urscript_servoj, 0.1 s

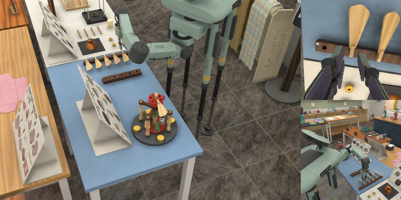R joints 8 108 74 121 67 91 -21, 335 -375 87, -2 -3 -100, 93 -37 -1, 23. Torso joints 617. Base. Camera 1786 846 1430, -59 -41 -70, -58 81 2
servoj([0.1371, 1.8856, 1.2958, 2.1145, 1.1665, 1.5947, -0.3611])
rq_move(207)
set_torso([0.617])
set_base([0.000, 0.000, 0.0000])

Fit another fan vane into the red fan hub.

servoj([0.1361, 1.8778, 1.3087, 2.1247, 1.1811, 1.5830, -0.3644])
